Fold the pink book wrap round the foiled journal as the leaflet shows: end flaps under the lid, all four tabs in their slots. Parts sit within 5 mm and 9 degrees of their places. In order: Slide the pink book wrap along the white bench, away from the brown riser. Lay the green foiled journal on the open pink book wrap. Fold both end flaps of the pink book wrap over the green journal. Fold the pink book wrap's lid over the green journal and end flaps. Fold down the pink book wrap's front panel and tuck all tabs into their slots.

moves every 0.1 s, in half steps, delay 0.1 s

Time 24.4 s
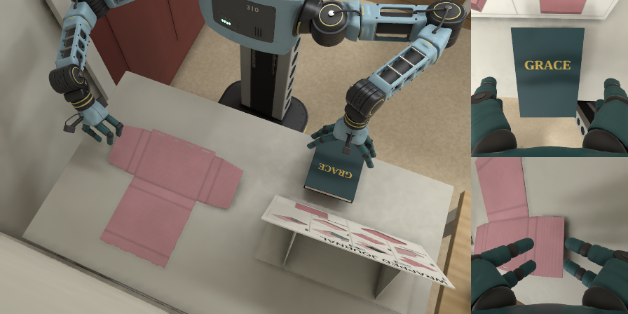C566 R399772386530587461422546543039t519473612i519527612m481528612r481473612e385732484 L565760368494599484407500536112t519590616i519411618m481411618r481589618e623707430

hold
Lt500501499m500498498
hold
L500514498506500498500t500498502i500503503m500503503r500497503
L500542494518500494500t500492507i500514510m500514510r500486510
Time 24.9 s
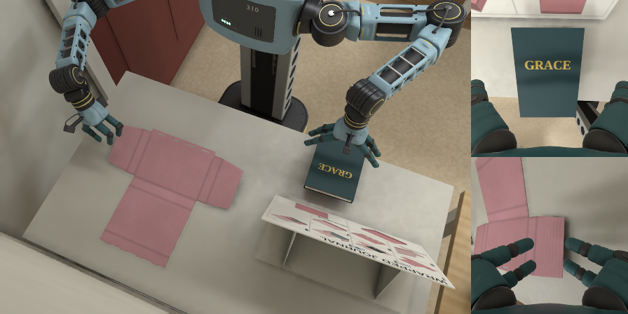C566 R399772386530587461422546543039t519473612i519527612m481528612r481473612e385732484 L565761368494599485407500536112t519594613i519407614m481407614r481592615e623707429

L500564490524500489500t500497502i500503503m500504503r500496503
L502570490524498489500t500491507i500515510m500515510r500484510
L502560496518498492500t500499500i500497498m500496497r500504496
L500548500t500496503i500507504m500507504r500494503
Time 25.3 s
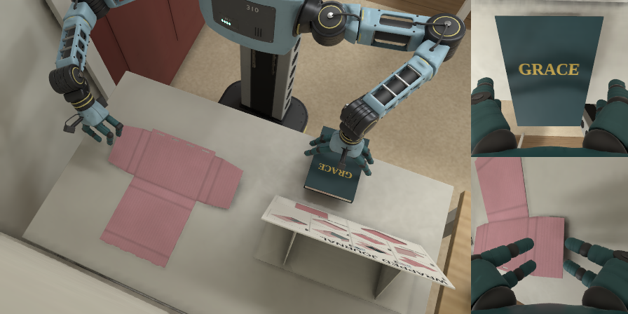C566 R399772386530587461422546543039t519473612i519527612m481528612r481473612e385732484 L565772366500600499406500535112t519586620i519417622m481418623r481580623e621709419

L500534502t500503498i500494495m500493495r500508494
Lt500502498
L500506502m500494495
Lt500501499
